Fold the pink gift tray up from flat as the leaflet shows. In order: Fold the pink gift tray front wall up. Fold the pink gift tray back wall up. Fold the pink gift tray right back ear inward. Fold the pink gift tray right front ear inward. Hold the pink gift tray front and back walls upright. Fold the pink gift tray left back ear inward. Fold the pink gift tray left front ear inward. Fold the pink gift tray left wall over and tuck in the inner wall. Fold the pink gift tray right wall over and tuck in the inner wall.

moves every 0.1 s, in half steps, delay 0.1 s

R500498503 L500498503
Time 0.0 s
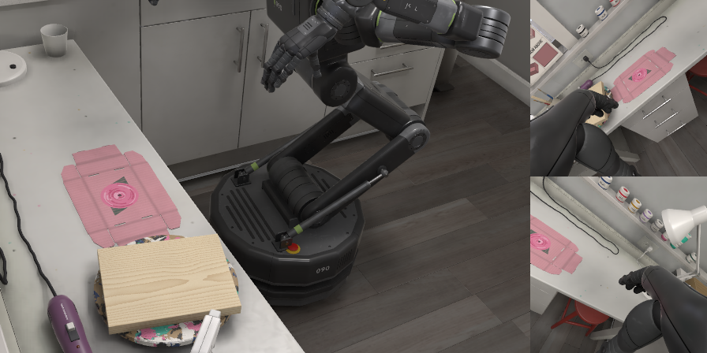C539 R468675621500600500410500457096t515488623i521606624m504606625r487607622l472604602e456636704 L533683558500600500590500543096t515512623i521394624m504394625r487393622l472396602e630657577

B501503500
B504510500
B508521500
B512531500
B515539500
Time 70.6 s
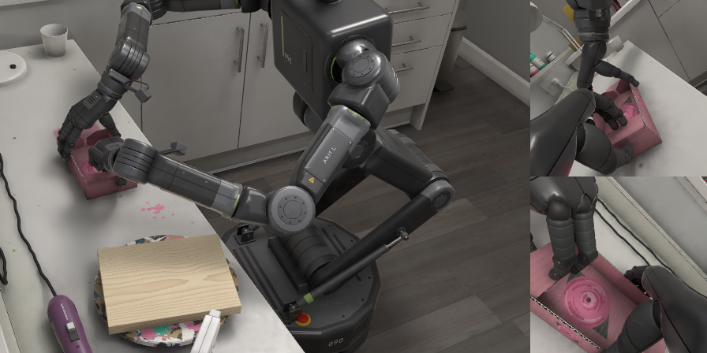C539 R427746565499600500420499440096t516485621i521610620m504608624r487606622l472602603e445695660 L444743540486596526549530418029t515476624i524434625m507431625r490460566l479461560e534723500

L504512493507504490500t500494499i499501499r500500499l500500499
L501508496510504490500t500494499i500502499r500500498l500500498
L501508493510504490500m500503500
L503506494511504489500
L501504496510504490500r500499499
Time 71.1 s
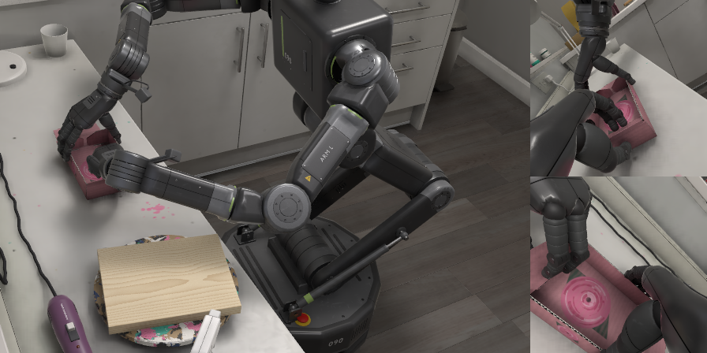C539 R427746565499600500420499440096t516485621i521610620m504608624r487606622l472602603e445695660 L445745539494594533548531418021t516470623i524434625m507433625r490460564l478461558e531723502

L501502496510504493500t500498500i499504500l501500499
L500500497507504496500m499503499
R501498501500500500500 L501498501497498503500t500497500i499504499m499504499
L501496504494498503500t500496500i500506499m500505499r500500499
Lt500494499m500505499
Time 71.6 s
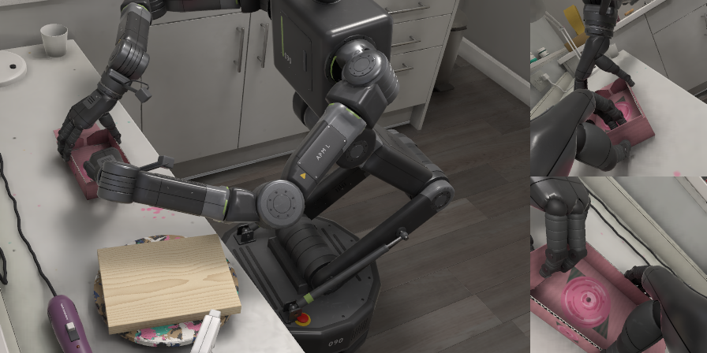C539 R427745565499600499420499440096t516485621i521610620m504608624r488606622l472602604e445695660 L445746539498593537548533419017t515468623i523437625m506435625r490459563l479461557e530723503

Lt501493498i500506498m500505498r500500499l500499499
Lt501491497i499507498m500505498r500500499
Lt501490497m500505498
L503496500t501490497i499506499m500505499r500500499l500500499
R503502500 L503498497506502497500t501489497i499507498
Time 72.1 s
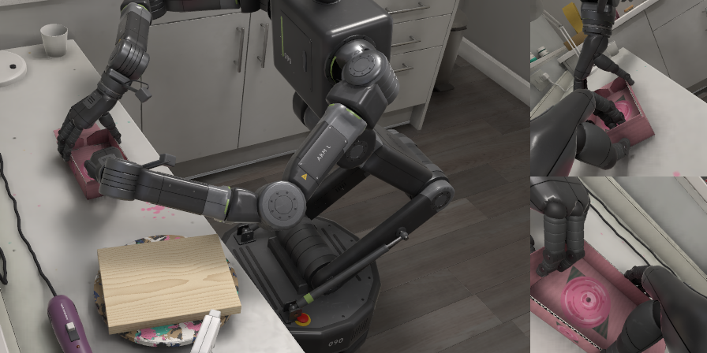C539 R427745565499600500420499440096t516485621i521610620m504608624r488606622l472602604e445695660 L445746539498593536548533419011t516465623i524440625m506439624r490459562l479460556e530723503

R504504499501500499500 L503500497508502494500t501488496i499508498m499506498
L501502499506502494500t501487495i498509497m499507497r500499499
L501500499t501485495i498510497m500508497
L500500500501502499500t502485495m500508497
Lt502484494i499511496m500508497r500500499l501500499
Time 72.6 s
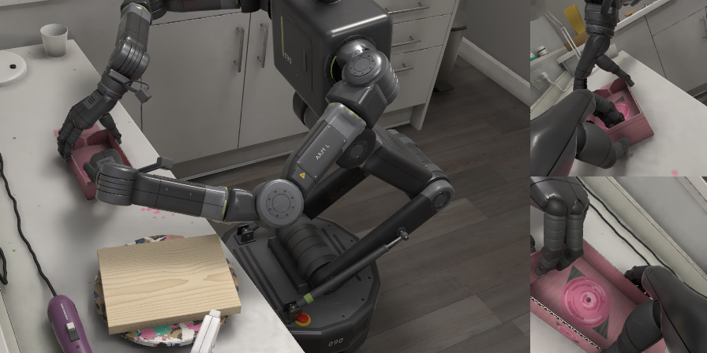C539 R427746565499600500420499441096t516485621i521610620m504608624r488606622l472602603e445695660 L445746538502592540548534419008t516463622i523441625m506440624r490458561l478460555e528722504

L501500501501500499500t502482494i498512496m499509497
Lt502481493
Lt502480492i498513495m499510496
hold
Lt503479491i498514495m500511495r500499499l500499499
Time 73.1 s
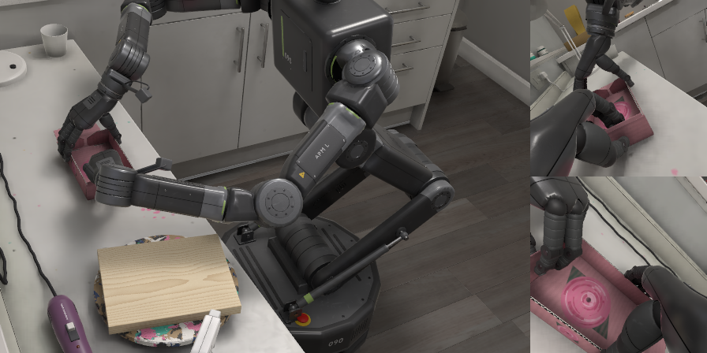C539 R427746565499600500420499441096t516485621i521610620m504608624r487606622l472602603e445695660 L445746538503591541548535419006t516462623i524442625m506441625r490459560l479460554e528722504

Lt503478490i497514494
L501502501t503477490r500499498
L500508503501502499500t502479491l500500499
L500514503t501484494i498511496m499508497r499499498l500499498
L500518503500500497500t501487495i498509496m499506497
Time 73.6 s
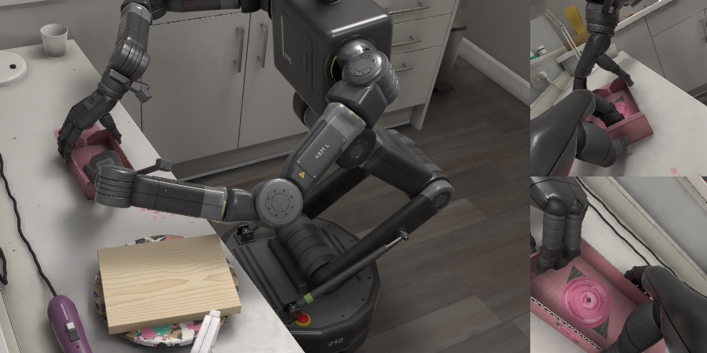C539 R427746565499600500420499441096t515485621i521610620m504608624r487606622l472602603e445695660 L445747538503591541548535419004t516461622i523442625m507442624r490457558l479459553e528722504

L500524503t500490497i499508497m499505498r500500498
L500528503t500492497m500505498r500500499l500500499
Ri501486505r501494502l500497501 L501530504t500493498i499507498
L501534504t500494498m500504498
L501536504i499506498
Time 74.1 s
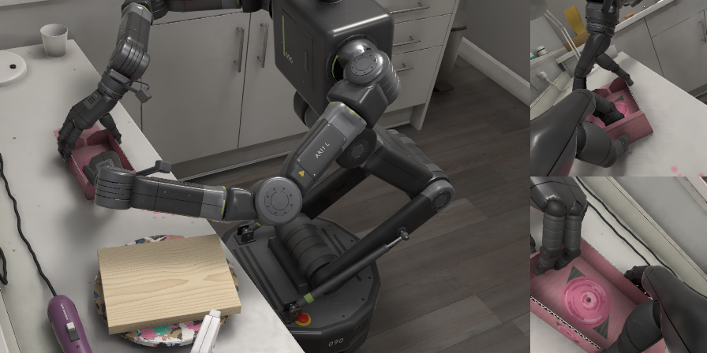C539 R427745565499600500420499441096t515485621i521611621m504608624r488606622l472602603e445695659 L445747538503591541547535419004t517461622i524442625m506442624r490457557l478458551e527722505

Ri501486504r500495501l499500500 L501538504t499495499
Rt498513502i501487504m501493501l500501500 L501538504
R503504500 L501538504t499496499m500502499
Rt498512502l501498501 Lt499495499i499504499
Rl500495502
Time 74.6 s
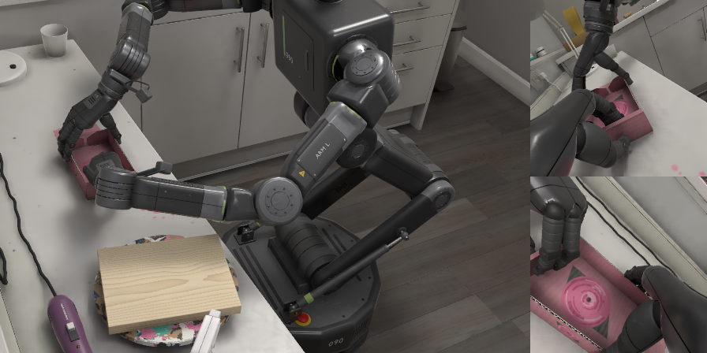C539 R427745565499600500419499441096t516486621i521612620m504608624r487607622l472603603e445695659 L445748538501591540547535419004t518462622i524443625m506443623r489456557l478458551e528722505

hold
Rt497513502i500485504m500492501r501494502l500498501
Rl500499500
L503536503
Rt497516503i500484505m500491501r500493502l500498501 L503538503
Rt497517503i500483505r500492502 L501538504
Rt497518503 L501540504
Rm501491501
Rt497517503i501483505
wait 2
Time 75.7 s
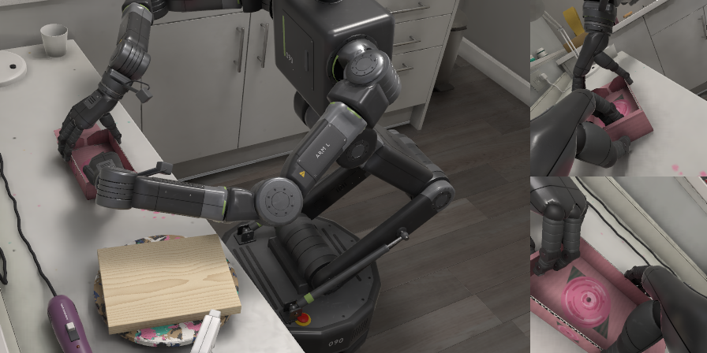C539 R427745565499600500419499441096t515486621i521611620m504608624r487606622l472602603e445695659 L445748538500592540546536419004t518463622i524444625m506444623r489456556l478458551e528722505

L503542503
L503544503
L503546503
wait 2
L503536503t499485495i498508497m499506498r500501500l501500501
L504524501t501472487i497515493m499512494r500502501
L504516501t503466482i496518491m499515492r500501500
L504506501501498493500t503466481i496519491m499516491
L503498503m498515492r500500499
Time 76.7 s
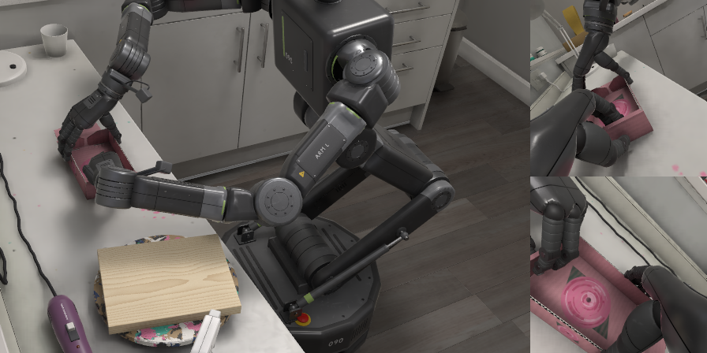C539 R427746565499600499419499441096t515485621i521610621m504608624r487606622l472602603e445695660 L445748538502592540547534419000t517461622i520445624m508445623r489456557l478458552e528723505

L503492503503498497500l500500499
L503490503r500501498
hold
L501492501
hold
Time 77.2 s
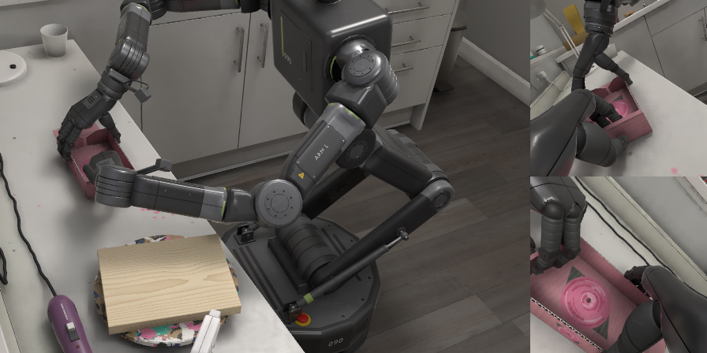C539 R427745565499600500419499441096t514485621i521610621m504607624r487606622l472602603e445695660 L445747538503591540548534419000t516461622i522445624m502446623r489457556l478458551e528723504

hold
hold
Lm503515491
Rt499517503r501494501
hold
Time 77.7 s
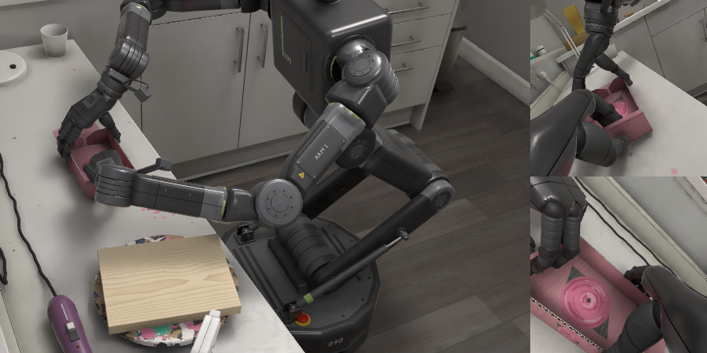C539 R427745565500600500419500441096t514485621i521610621m504607624r488606622l472602603e445695660 L445747538503591540548534419000t517461622i522445624m507446623r489457556l478458550e528722504

L501498501500500500500t503467481i498519491m498514492
hold
L501502501501500499500t501472486i499515493m497510494
L501508501503500497500t500477490i500512495m497508496
Rt500518504i500483505m500492501r500493502 L500512503t500480491i500511495m497507496
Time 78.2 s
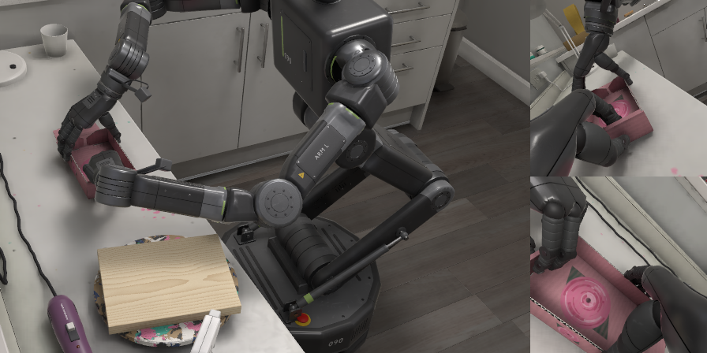C539 R427745565500600500420500441096t515485621i521610621m504607624r488606622l472602603e445695660 L445747538503591541548534419001t517461622i522445625m507446624r489457556l478458550e528723504

L500514503t499482493i499510496m498506497
L501518501500500497500t499484494i499509496m499505497
L501522501t499485494i499508496
Rt500517503i500485504r501494501 L501526501t499486495i500508497m500504498
L501530501t499487495i500507497
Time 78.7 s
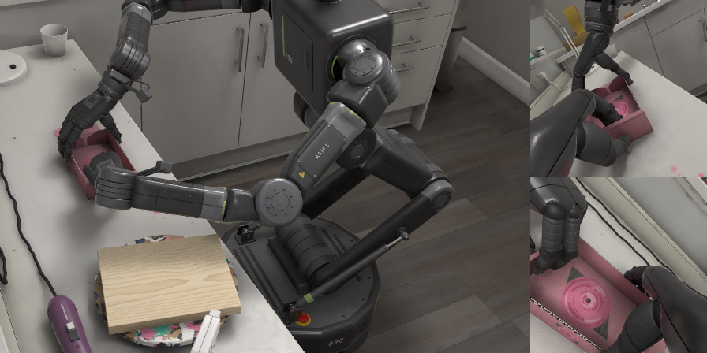C539 R427745565499600499420499441096t515485621i521610621m504607624r488605622l472602603e445695660 L445748538502591541547535419002t517462623i523445625m506445624r489457556l478458550e528723505

Rt499516503i500486504r500495501l500499500 L501532501
Rt499515503 L500532503t499488496
L500534503501500493500i499507498
hold
hold
Lm500504498
